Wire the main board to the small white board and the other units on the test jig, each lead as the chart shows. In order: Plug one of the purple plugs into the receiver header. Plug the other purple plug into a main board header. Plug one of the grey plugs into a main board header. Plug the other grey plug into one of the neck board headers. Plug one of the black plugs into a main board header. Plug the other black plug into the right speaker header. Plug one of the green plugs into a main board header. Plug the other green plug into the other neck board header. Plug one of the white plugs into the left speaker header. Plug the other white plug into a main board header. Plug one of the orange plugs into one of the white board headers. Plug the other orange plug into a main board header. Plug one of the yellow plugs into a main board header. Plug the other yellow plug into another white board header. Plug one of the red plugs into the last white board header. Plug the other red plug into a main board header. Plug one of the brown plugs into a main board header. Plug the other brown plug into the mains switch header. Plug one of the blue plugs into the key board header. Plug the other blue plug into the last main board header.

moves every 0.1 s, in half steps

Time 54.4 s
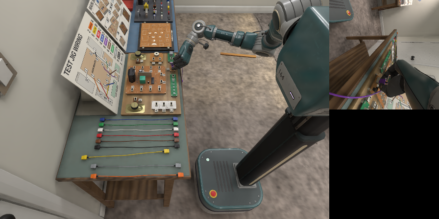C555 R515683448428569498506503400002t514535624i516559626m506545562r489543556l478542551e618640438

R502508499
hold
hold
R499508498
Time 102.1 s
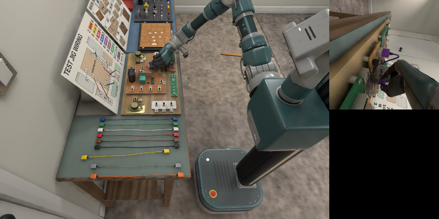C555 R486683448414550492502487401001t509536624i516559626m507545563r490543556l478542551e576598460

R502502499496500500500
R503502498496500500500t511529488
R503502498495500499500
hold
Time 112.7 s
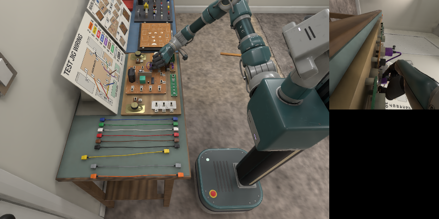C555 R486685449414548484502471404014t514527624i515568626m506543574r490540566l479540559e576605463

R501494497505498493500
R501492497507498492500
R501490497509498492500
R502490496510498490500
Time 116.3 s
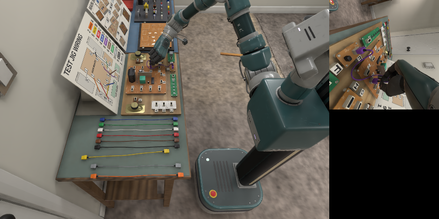C555 R486677449431572494502493400000t515540623i516554624m506543573r490540565l478539558e561583443

Rt500506498i501492497m500500499r500500499l500500499
Rt502514495i503485494m500500497r500500497l501501498
Rt503522490i505478489l501501497
Rt502520491i504480490m500500497r500500497
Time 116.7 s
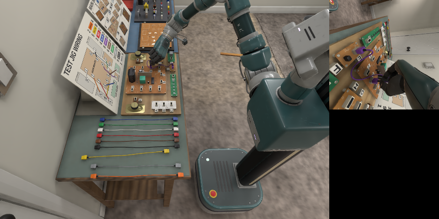C555 R486677449431572494502493400000t515541622i517549622m506544570r490540562l479540556e561583443

Rt502516493i503485493m500500497r500500497l500500498
Rt502514495i502489496m500500497l500500498
Rt502511496i501493497m500500497r500500497l500500498
Rt502508498i501496499m500500497r500501497l500501498
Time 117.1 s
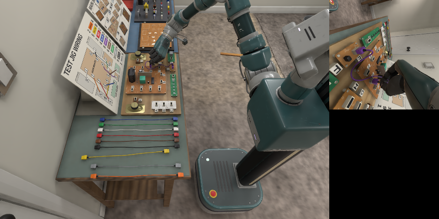C555 R486677449431572494502493400000t515541622i517549623m506544567r490540559l479540554e561583443

Rt501504499i500498500m500500497l500501498
Rt501502500i500500501l500501498
Rt501500500m500501499r500502499
Rt501495501i499508501m500500507r500499506l500498505
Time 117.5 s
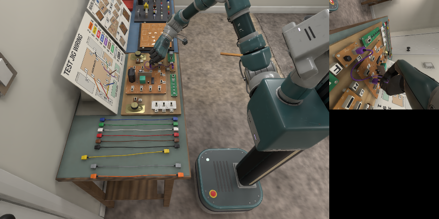C555 R486677449431572494502493400000t515540623i517550624m506544564r490542557l478541552e561583443

Ri498509501
Rt500497501i498510502r500499505
Ri499507502m500500502r500500502
Ri500501500m500500502r500500502l500500502
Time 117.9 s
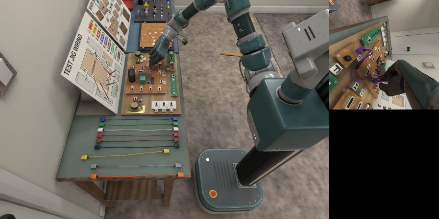C555 R486677449431572494502493400001t515536624i516560626m506544573r490540564l478539558e561583443

Ri500498499m500500502r500500502
Ri500497499m500500502r500500502
Rt500501500i500498500l501500501
R503498498t501508498i501493498m499500500r500501500l501500500
Rt500501500i500498500m500500501r500500501l500500501
R503498498t501507498i501494498m500500499r500500499l500500499
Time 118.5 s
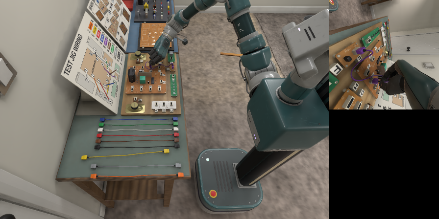C555 R486677449431572494502493400000t515540624i516555625m506544574r490540566l479539559e561583443

R505498497t500497501i500503501m500499500r499500500l500500501
Ri500502501m500500501
Rm500500501r500500501l500500501
hold
R503500498
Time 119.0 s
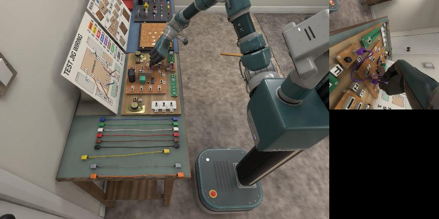C555 R486677449431572494502493400000t515538625i516556626m506544575r490540566l479539560e561582443

hold
hold
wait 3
R501502497
R502504499
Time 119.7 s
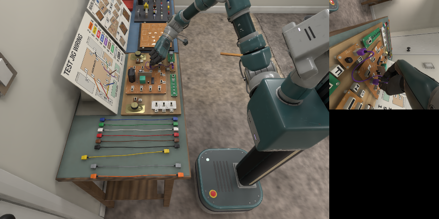C555 R486677448431572494502493400000t515538625i516556626m506544575r490540566l479539560e561583443

hold
R502502499
hold
R502502499
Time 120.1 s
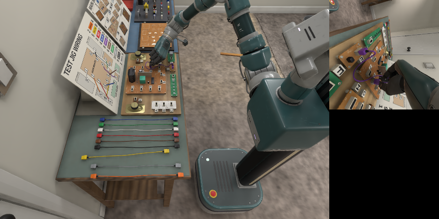C555 R486678449431572494502493400000t515538625i516556626m506544575r490540566l479539560e561583443

R503502498
R502502499
R503502501
R503502501
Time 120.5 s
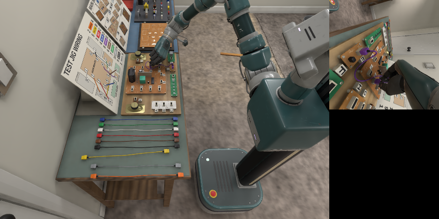C555 R487679449431572494502493400000t515538624i516556626m506544575r490540566l479539560e561584444

R500502500
R500502500
R500502500
R502502499
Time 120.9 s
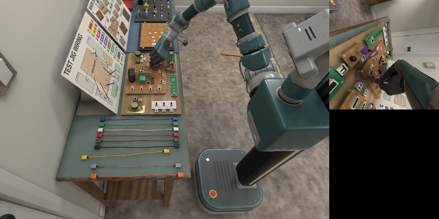C555 R486679449431572494502493400000t514538624i516557626m506544575r490540566l479539560e560584444

R502502499
R502504499t501500500i500499500
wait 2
R502504499
Rt502500500i500498499
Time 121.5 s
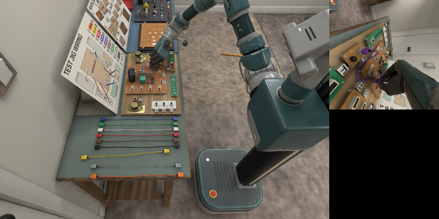C555 R487679449431572494502493400000t514538624i516556626m506544575r490540566l479539560e560584444

hold
hold
Rt503500500
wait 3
R500504500
R500506500t504500501i500498500
R502508499
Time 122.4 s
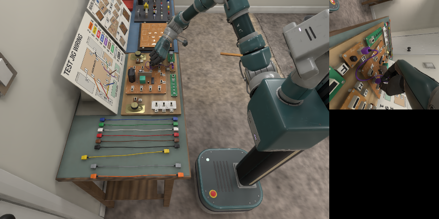C555 R486679449431572494502493400000t514538624i516556626m506544575r490540566l479539560e560585444

hold
R503508501i500497499
R501510502t501502499
R501510502i500496499
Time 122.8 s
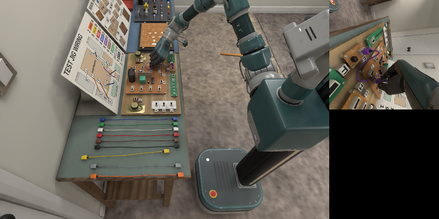C555 R486680449431572493502493400000t517537625i516558626m506544575r490540566l479539560e560585444

Rt500502499
R501510502
R501512502t500502499i501495498
Rt500502499i501494498
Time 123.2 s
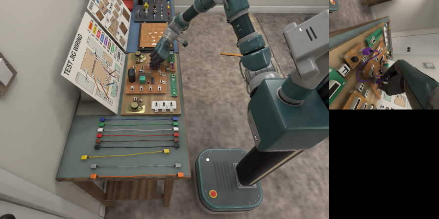C555 R487680449430572493503493400000t516537625i516558626m506544575r490540566l479539560e560585445

R499512503t500502499
R499514503t499501500
Rt499504499i501493498m500500499r500500499l500500499
R500500500500500500500t500509497i502489496m500500497r500500497l500500498
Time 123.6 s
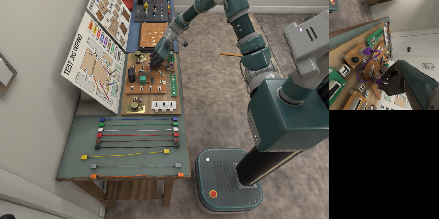C555 R487680449430571493503493400000t515537624i516558626m506544574r490540566l478539560e560586445

R500500500502500499500t501513496i503485495l501500497
Rm500500497r500500497
Ri502486495m500500497r500500497l501501497
Rm500500497r500500497
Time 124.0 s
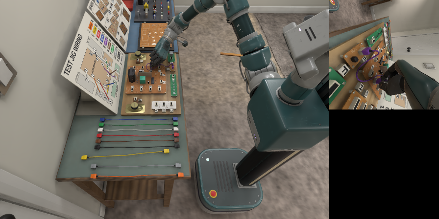C555 R487680449431572493503493400000t516539624i516557626m506544571r490540562l479539556e560585444

Rm500500497r500500497l500500498
Rm500500497r500500497l500500498
R499500503502502499500t501508498i502489497m500500497l500500498
Rt500506498i501491497m500500497r500501498l500501498
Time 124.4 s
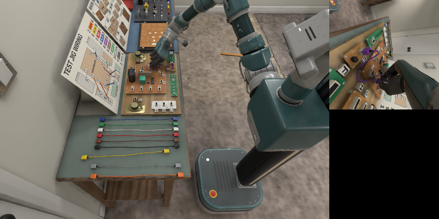C555 R487680449431572493502493400000t516539624i516558626m506544566r490540559l479540553e560585444

R499498503t500504499i501492498
R499498503i501493498r500502500l500501500
R499496503t500503499i501494498m500500502r500501502l500500502
R499496503t500502499m500500503r500500503l500499503
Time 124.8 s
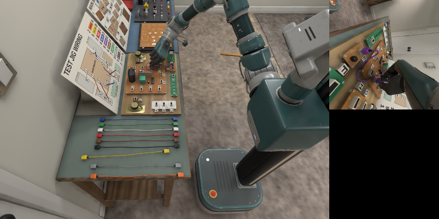C555 R486680449431572493502493400000t516539624i516558626m506544566r490542559l478541554e560585444

R499496503i501495499m500500504
Rt500501500m500500503r500499502l501499502
Rm500500503r500499502l501500502
Rr500500502
Rm500500502
Rt499499500i500497499r500500501l500500501
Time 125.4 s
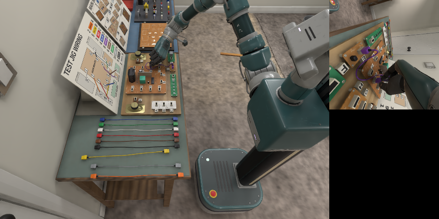C555 R486679450431572494502493400000t515539624i516558627m506544571r490541563l479540557e560585444

Rt500494500i500502499m500500502r500500502l500500502
Rt499489500i499507499m500500502
Rt500489500i499508499r500500502
Ri499508499m500500501l500499501
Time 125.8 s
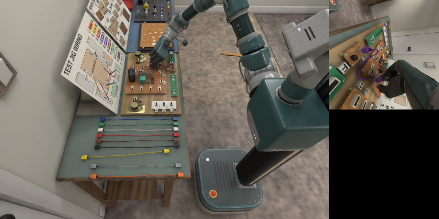C555 R486679450431572494502493400009t515530624i515563625m507544573r490541565l479540559e560585444

Ri499507500
Ri500502500
hold
hold
Ri500499500
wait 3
R503500498
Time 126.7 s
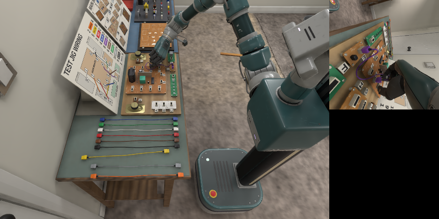C555 R486679450431572494502493400014t515526624i515568625m507544574r491541566l479539559e560585444

R502502496503500501500
R502504496
R502504496503500501500
R502504496503500501500
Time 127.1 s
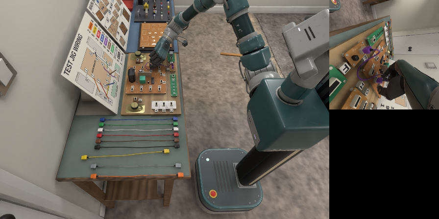C555 R486680450431572495502495400014t515526624i515568625m507544574r491541566l479539559e560584444

R501504495503500501500
R501506495503500501500
R502506496503500501500
R501504497503500501500
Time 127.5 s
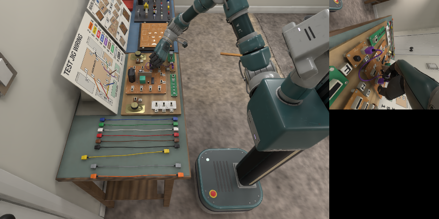C555 R486682449430572496502497400014t515526624i515568625m507544574r491541566l479539559e560585444

R501502497503500501500
R502502496
hold
hold
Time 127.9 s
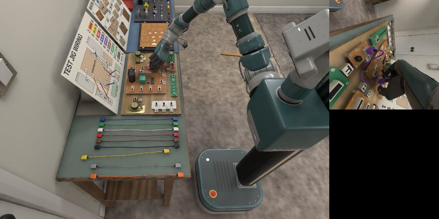C555 R486682449430572497502498400014t515526624i515568625m507544574r491541566l479539559e560585444

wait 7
R500498500
hold
R499500498
R499500498
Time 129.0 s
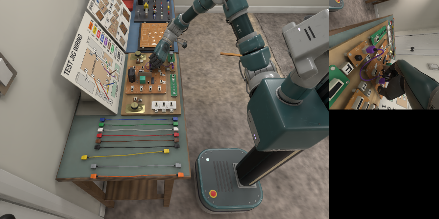C555 R486683449430572497502498400014t515526624i515568625m507544574r491541566l479539559e559585444

hold
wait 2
Rt500505500i500496500
hold
Ri500495500
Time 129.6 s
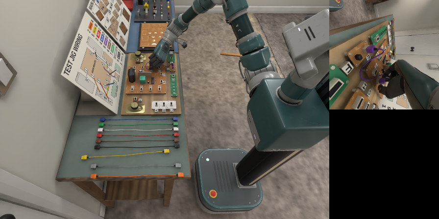C555 R486683449430572497502498400009t515530624i515565625m507544574r491541566l479539559e559585444

Rt500504500i500495500
Rt500504500i500500499
Rt500504500i500501500
Rt500504500
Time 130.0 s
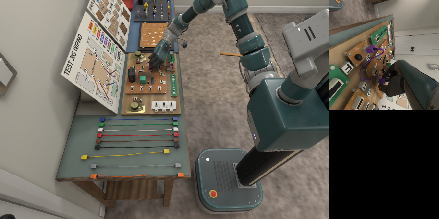C555 R485683449430572497502498400005t515534624i515565625m507544574r491541566l479539559e559585444

Rt500504500
Rt500503499i500496499
Rt501506497i501491497m500500497r500500498l500501498
Rt501509497i502489497r500500497l501500497
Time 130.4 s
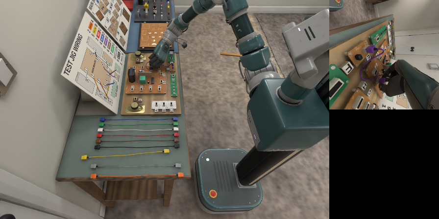C555 R485683449430572497502498400003t515536624i515563625m507544572r491541565l479539558e559585444

Rt501509497i502491498m500500497l501500497
Ri501492498m500500497r499500497l501500497
Rt502515495i502486496m500500497r499500497
Rt502521492i503480493m500500497l500500498
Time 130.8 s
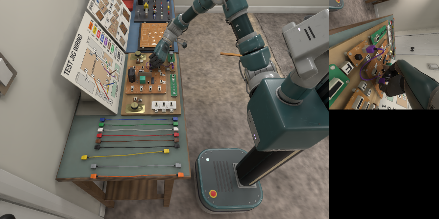C555 R485683449430572497502498400002t515536624i516562625m507544569r490540561l479539555e559585444

Ri503480492m500500497r500501497l500500498
Rt502522491i503479492m500500497l500500498
Rt503522491m500500497r500501497l500501498
Rm500500497
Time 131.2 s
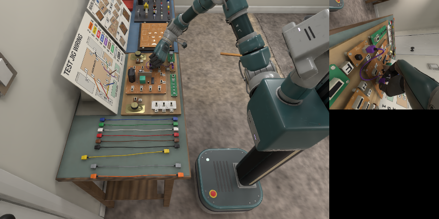C555 R486683449430572497502498400002t515537624i515562625m507544565r490541558l479540552e559585444

hold
Rm500501498r500501499l500501499
R502494499
hold
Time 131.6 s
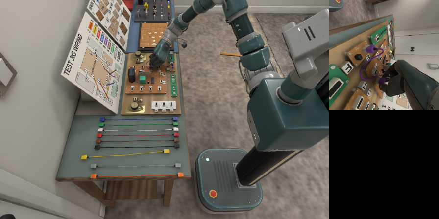C555 R485682449430572497502498400002t516537624i515562625m507545563r490542557l478541551e559585444

R503492498
R503492498
R502490496
hold
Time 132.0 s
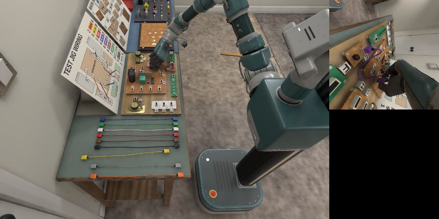C555 R486681449430572497502498400002t516537624i515562625m507545562r490542557l478541551e560584443

hold
R502498499
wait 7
R502498499498500501500
R503500501496500505500
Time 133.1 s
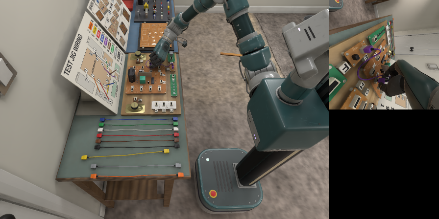C555 R486681449430572497502498400002t516537624i515562625m507545562r490542557l478541551e560584443

R503500501494500506500
R504500500494500506500
R503500498495500503500
R503500498493498504500
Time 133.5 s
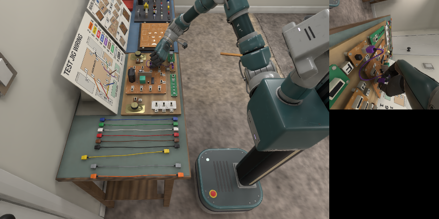C555 R486681450428569494502493400002t516537624i515562625m507545562r490542557l478541551e561586446

R502500499494498506500
R503500501494500506500
R503498501494500506500
R503500501496500505500
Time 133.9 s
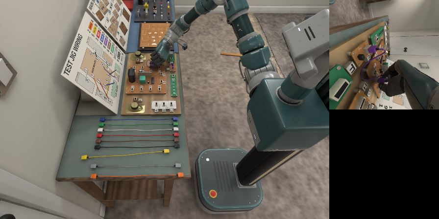C555 R486681450425565490503488401002t516537624i515562625m507545562r490542557l478541551e563589449

R502500499495500503500
R502500499493498504500
R502500499494498506500
R503500498496500505500
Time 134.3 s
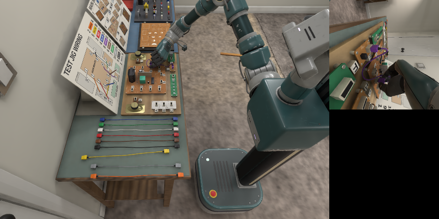C555 R486682450423563486505484401002t516537624i515562625m507545562r490542557l478541551e564592452

R503498498497500502500
hold
hold
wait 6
R502500499
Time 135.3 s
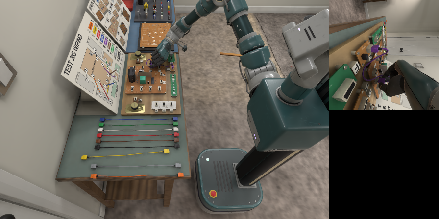C555 R486682450423562485505483402002t516537624i515562625m507545562r490542557l478541551e564592452

hold
R502502499
hold
hold
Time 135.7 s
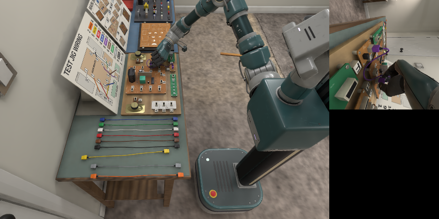C555 R486682450423562485505483402002t516537624i515562625m507545562r490542557l478541551e564593452

R503500498
hold
R503502498
hold
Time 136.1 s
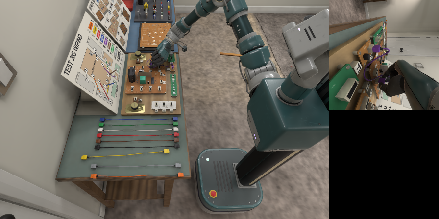C555 R486682450423562485505483402002t516537624i515562625m507545562r490542557l478541551e564593453

R501502497
R501502497
R501502497
hold
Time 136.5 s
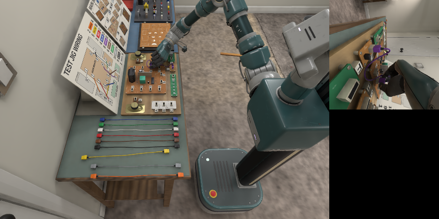C555 R486683450423562485505483402002t515537624i515562625m507545562r490542557l478541551e564593453

R502504499
R502506499
R502498499
hold
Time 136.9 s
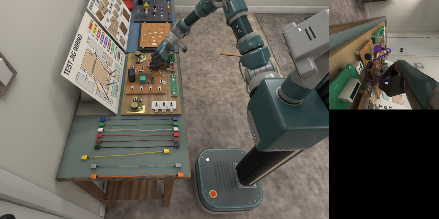C555 R486683450423562485505483402002t515537624i515562625m507545562r490542557l478541551e564593453

hold
hold
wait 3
R501500497
hold
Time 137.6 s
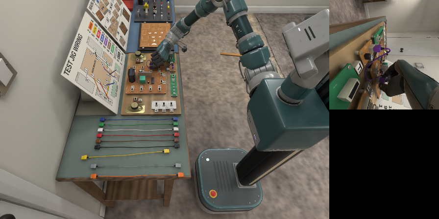C555 R486683450423562485505483402002t515537624i515562625m507545562r490542557l478541551e564593453

R502502499
hold
hold
R502504499
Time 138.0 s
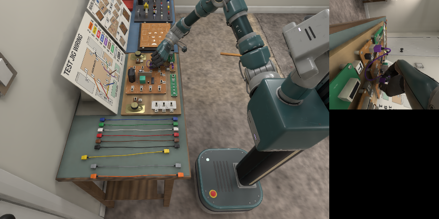C555 R486683450423562485505483402002t515537624i515562625m507545562r490542557l478541551e564593453

hold
R503504498
R503506498
R502506499
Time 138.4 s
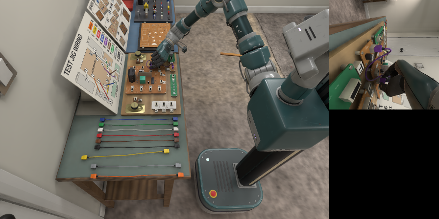C555 R486683450422561485505483402002t514537624i515562625m507545562r490542557l478541551e564594453

hold
R502506499
R502508499
R502508499
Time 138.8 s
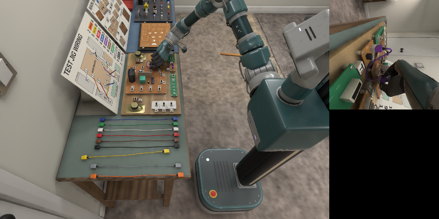C555 R486684450422561485505483402001t514538623i515563625m507545562r490542557l478541551e564594453

R502508499
R502508499
R502510499
hold
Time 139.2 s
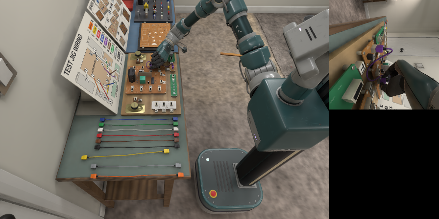C555 R486684450422561485505483402001t513538623i515563625m507545562r490542557l478541551e564594453

R502510499
R502510499
R502510499
hold
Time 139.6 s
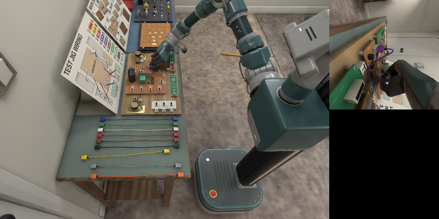C555 R486684450422561485505483402001t512538623i515563625m507545562r490542557l478541551e564595453

hold
hold
hold
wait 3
R502504499
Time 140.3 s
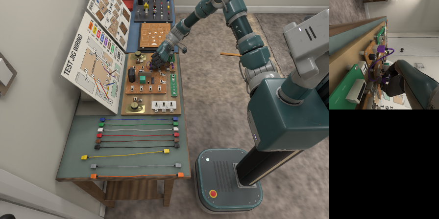C555 R486685450422561485505483402001t512538623i515563625m507545562r490542557l478541551e563595453

R502502499
R501500497
R501500497
R502498499
